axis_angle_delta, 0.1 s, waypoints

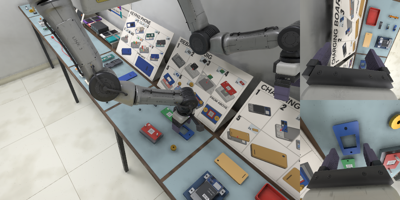R 371 76 36, -1 0 -100, 8 -100 0, 68. L 617 274 329, 38 0 -93, 0 -100 0, 94. Base. Camera 683 -358 747, -54 43 -73, 62 79 0

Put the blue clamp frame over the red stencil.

right position: -0.1 -0.1 -0.4; rotation: 0.34 -0.40 0.85 0.2
left position: 0.0 0.0 0.0
base: 0.0 0.0 0.0
